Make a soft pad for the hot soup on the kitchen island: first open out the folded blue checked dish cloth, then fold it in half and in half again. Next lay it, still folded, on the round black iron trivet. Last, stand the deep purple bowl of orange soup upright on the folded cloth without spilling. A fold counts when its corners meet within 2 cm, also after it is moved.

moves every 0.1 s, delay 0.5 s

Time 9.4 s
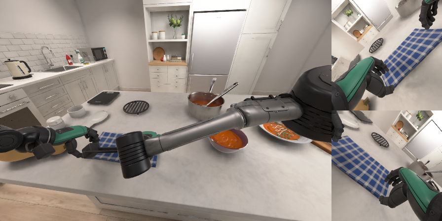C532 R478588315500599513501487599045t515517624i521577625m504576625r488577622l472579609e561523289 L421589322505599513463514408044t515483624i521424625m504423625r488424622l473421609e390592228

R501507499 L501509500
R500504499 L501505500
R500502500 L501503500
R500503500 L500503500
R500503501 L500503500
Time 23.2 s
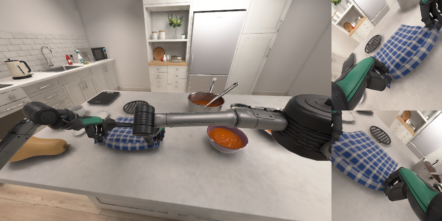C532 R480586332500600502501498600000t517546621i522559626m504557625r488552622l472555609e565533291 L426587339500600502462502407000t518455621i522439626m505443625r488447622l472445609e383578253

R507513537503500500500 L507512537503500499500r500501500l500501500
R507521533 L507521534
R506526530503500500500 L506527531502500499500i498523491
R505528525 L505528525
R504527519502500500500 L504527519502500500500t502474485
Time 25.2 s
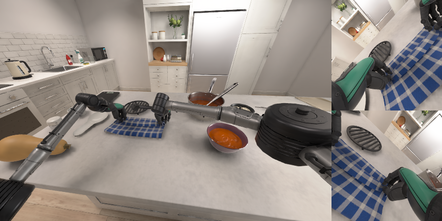C532 R487595369500600510501490599000t517546621i524559626m504557625r488552622l472554609e558540292 L434595376503600509462509408000t517452621i524440627m503447624r488450622l472448609e398579275

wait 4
R500498501 L501498501i503525490
R500497502501500500500t501517492i496486494m500494497r500503500l500504500 L501497502t499484491i503521492m500503498r499496500l500496500
R501496504t499497500i497499498m500504499r500511500l499509500 L501496504501500499500t497504500i504507497m500493500r499486501l499488501
R501496506502500500500t498481503i498509500m500511500r500516500l499514500 L501496506502500499500t496520503i504495499m500489501r500483500l500486500
R502496509503500500500t499477504i499510500m501511501r500511500l500512500 L501496510502500499500t495524504i503494498m500485501r501488500l501486500
R502497512503500500500t499481503m500508501r500507500l501509500 L501497512503500499500t496521503i501492499m500485502r501492499l501491499
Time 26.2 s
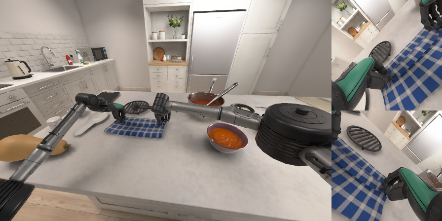C532 R487595369500600510501490599000t517546621i524559626m504557625r488552622l472554609e558540292 L434595377503600509462509408000t519453621i516438627m504447624r488451622l472448609e398579276

R502498515504500500500t500493500m500503500 L502498515504500499500t498508501m500492501
R502498517504500500500t500499500r500502500 L502498516504500498500t500501500i500499500m500498500r500497500
R503495517505500500500 L502495517504500498500m500502500l500499500
R503491516504500500500i500499500 L502491516504499498500
R502482511503500500500 L501482511
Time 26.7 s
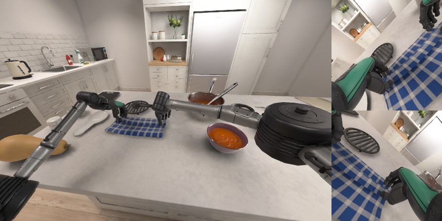C532 R488593373500599514501486599029t515525625i521569625m504569625r488568622l472570609e557540292 L434593381505599512462513408028t515475624i521432625m504432625r488433622l472430610e400578278

R501471504t500498500i500502500m500502500r500503500l500503500 L499474504502502500500t500503500i500497500m500497500r500497500l500497500
R499456492m500503500 L495473496503511502500t500505500i500495500m500495500r500495500l500495500
R499447480t500498500 L492479489504520503500
R508446471e528476494 L490486487505527503500
R522454467501500500500 L490491488505531503500
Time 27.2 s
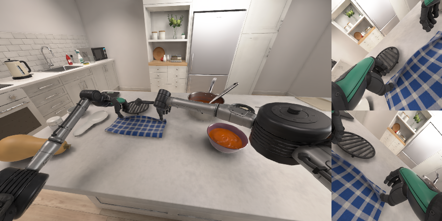C532 R489589381500598520501480598031t515524625i521569625m504570625r488570622l472572609e554539292 L436590389508598518463519409031t515476624i521430625m504431626r488430622l472428609e404576282

R539468468502500500500 L490493489505532504500
R552480470503499500500 L491493488506533504500
R559487472502499500500 L491495487506533504500
R559488472502499500500 L490495487506533504500
R559488472502499500500 L490496488505532504500
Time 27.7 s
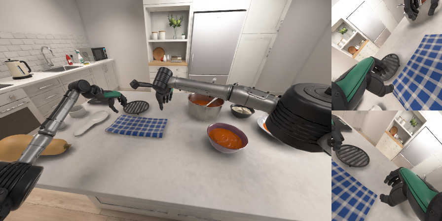C532 R493566372500598522501478598035t515522625i521572626m504573625r488573622l472574609e565528290 L432580385510597522433523429040t515481624i521426625m504426626r488425622l472423609e401572283

R559488471503499500500 L491499489505532504500
R559488472502499500500 L490506488505528504500
R559489472502499500500 L490514487504523503500
R559489472502499500500 L493523491502513502500
R558488471503499500500 L497527497501505501500
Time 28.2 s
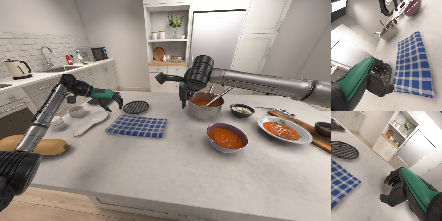C532 R520557358500596527500473596035t515522625i521572626m504573625r488573622l472574609e594526277 L427578379517596524405522480040t515481624i521426625m504426626r488425622l472423609e402564288

R558488472503499500500 L499520499500501501500
R558488472502499500500
R559488472502499500500
R558488472503499500500
R558488472503499500500
